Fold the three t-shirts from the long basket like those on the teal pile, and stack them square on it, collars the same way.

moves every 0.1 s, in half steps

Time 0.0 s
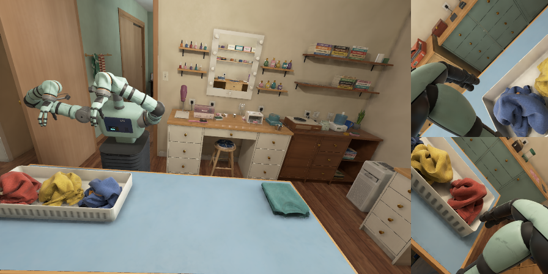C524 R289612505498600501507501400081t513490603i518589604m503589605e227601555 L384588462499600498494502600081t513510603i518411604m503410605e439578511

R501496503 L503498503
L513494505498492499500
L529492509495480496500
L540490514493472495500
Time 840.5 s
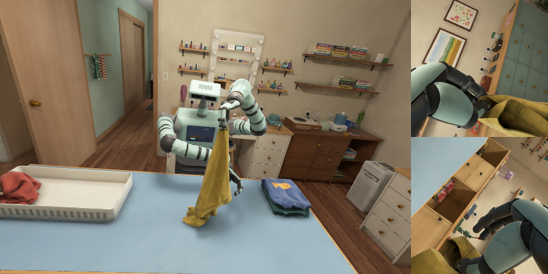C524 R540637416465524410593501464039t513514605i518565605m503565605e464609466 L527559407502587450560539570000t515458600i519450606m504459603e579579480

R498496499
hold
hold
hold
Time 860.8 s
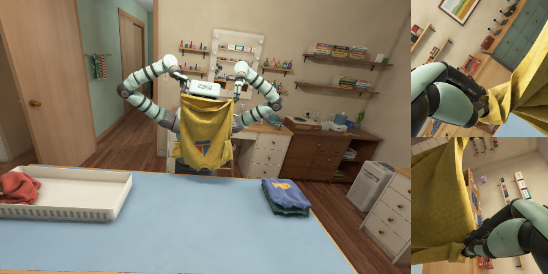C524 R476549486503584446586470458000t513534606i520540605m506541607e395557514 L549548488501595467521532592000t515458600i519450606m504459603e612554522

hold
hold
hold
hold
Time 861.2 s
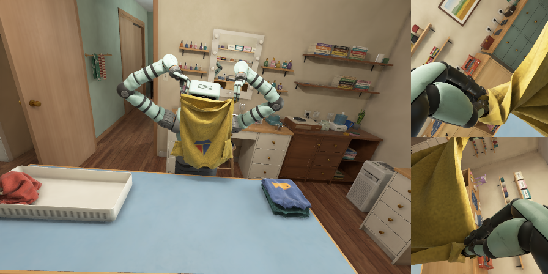C524 R476549486503584446586470458000t513534606i520540605m506541607e395557514 L549548488501595467521532592000t515458600i519450606m504459603e612554522

hold
R501500503500502500500 L499500502
R501518503504502501500 L499520502504500501500
R499538502506500500500 L502540501506500500500
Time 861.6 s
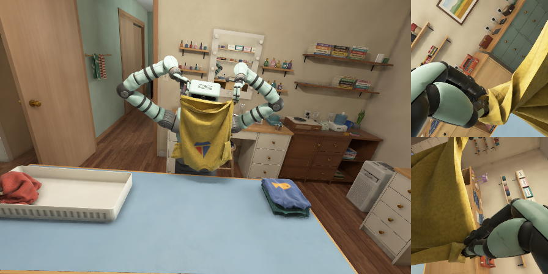C524 R476552487502585448586471457000t513534606i520540605m506541607e394557514 L549552488500595469521530593000t515458600i519450606m504459603e612555522

R500546500509500499500 L500546500508500501500
R500548500510500502500 L498548499510500502500
R500548500510500502500 L500548500511500500500
R501546498509500499500 L501546496509500499500e512522487
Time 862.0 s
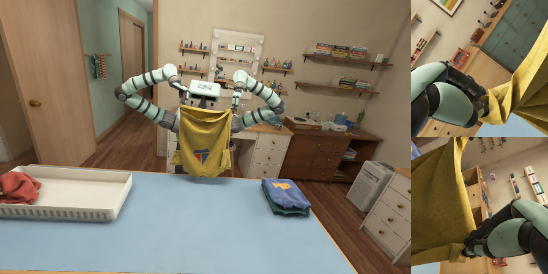C524 R476564486502589454586475455000t513534606i520540605m506541607e391562514 L549564487500597476521524595000t515458600i519450606m504459603e616559522

R501538481506500500500 L501538481506500500500
R502530462 L504530463
R503528456502500501500 L505526455504500501500
R503526456504500500500 L505526455
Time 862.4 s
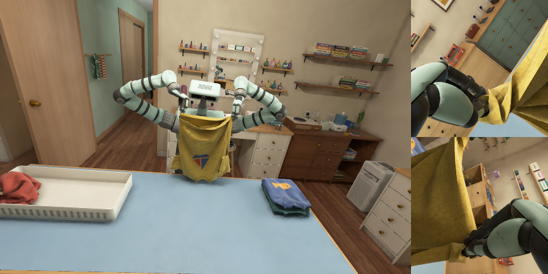C524 R476572478502590457586477455000t513534606i520540605m506541607e390565511 L550572478500598479521520596000t515458600i519450606m504459603e617564517

R505526457 L503526456502500501500
R505528457502500501500 L502526458503500499500
R502532458502500501500 L502534458
R502540458503500499500 L502542458
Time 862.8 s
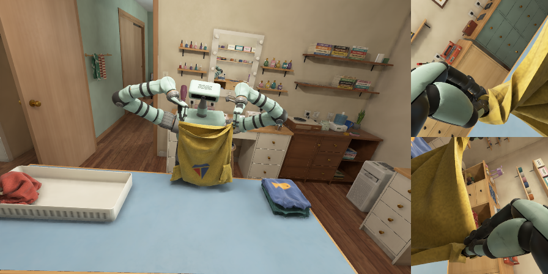C524 R477579467502591459586478454000t513534606i520540605m506541607e390568507 L550579468500598481521519596000t515458600i519450606m504459603e618569512

R503544456503500499500 L504544458
R505544457502500501500 L504544458e504540474
R505542457502500501500e506514481 L504542458
R505542457 L504542458
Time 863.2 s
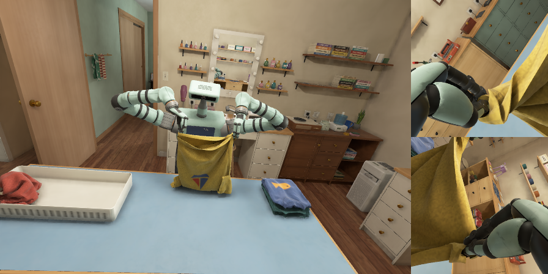C524 R478590457502592461586479454000t513534606i520540605m506541607e391572503 L551590458500598481521519596000t515458600i519450606m504459603e619577507

R504542458502500501500 L504542458
R503544460 L504544458
R504544458503502499500 L504544458
R503542456503502499500 L503542456
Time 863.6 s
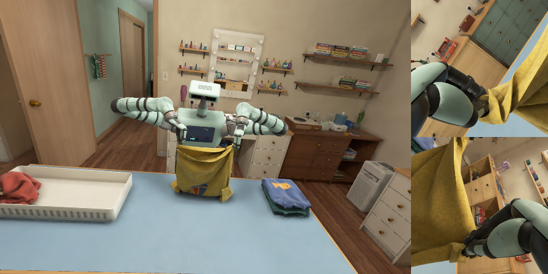C524 R479600447501593464586480453000t513534606i520540605m506541607e392576498 L552600448500598481521519596000t515458600i519450606m504459603e619585503

R505544457502500501500 L503544456
R504544458502500501500 L505544457
R504544458503500499500 L505542457
R503542456503500499500 L504542458
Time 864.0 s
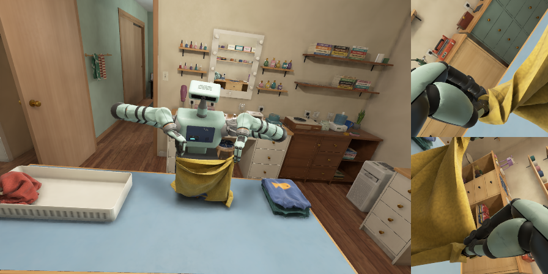C524 R480611437502594466586482453000t513534606i520540605m506541607e394581492 L553611437500598481521519596000t515458600i519450606m504459603e618593499

R503542456 L504544458
R505544457502500501500 L504544458
R504544458 L502544458
R504542458502500501500 L502544458
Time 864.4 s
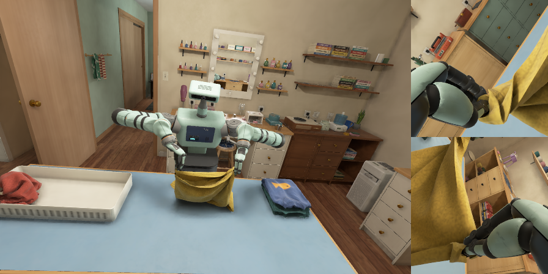C524 R480622426501595468586483453000t513534606i520540605m506541607e397587486 L554621427500598481521518596000t515458600i519450606m504459603e617601495

R504544458e521522474 L504544458
R504544458501502498500 L504544458
R504544458503502499500 L504544458
R504544458502500501500 L503544460
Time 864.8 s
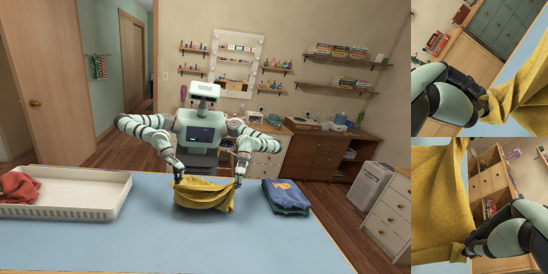C524 R481632416501596471586484452000t513534606i520540605m506541607e402592481 L554632417500598481521518596000t515458600i519450606m504459603e614609492

R503546460 L503546460
R503546460500500500500 L504546458
R503544460502500501500 L504546458
R504544458 L504546458
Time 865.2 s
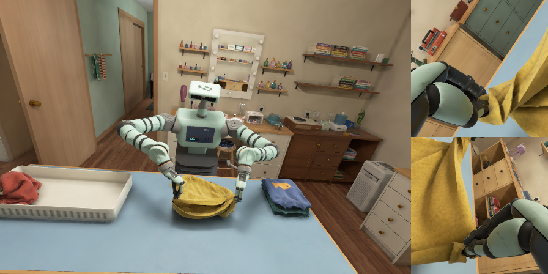C524 R482643407501596472586485452000t513534606i520540605m506541607e407599476 L555644407500598481521518596000t515458600i519450606m504459603e610616489

R504544458501500498500 L502544458
R504544458503502499500 L501544460
R504544458 L501544460
R504544458500500500500 L504544458
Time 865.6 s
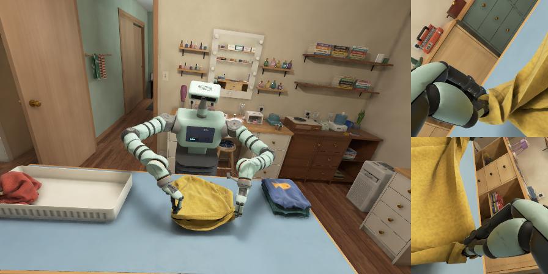C524 R483654397501597474586486451000t513534606i520540605m506541607e414607471 L556655397500598481521518596000t515458600i519450606m504459603e605622486

R504546458500500500500 L504546458
R501546460502500501500 L501544460
R502542464 L502540464496500500500
R503538467 L502536468
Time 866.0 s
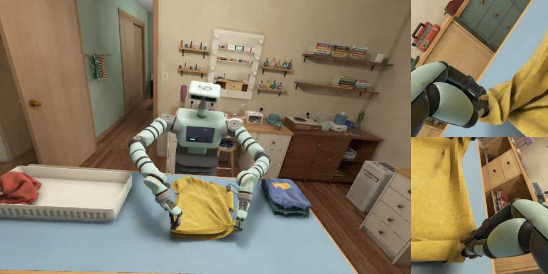C524 R483665387501597476586487451000t513534606i520540605m506541607e424616468 L556665388500598480521519596000t515458600i519450606m504459603e598627483

R504536469e561528492 L504534469494500500500
R504534474 L503532471
R502518486 L502518486496498500500
hold
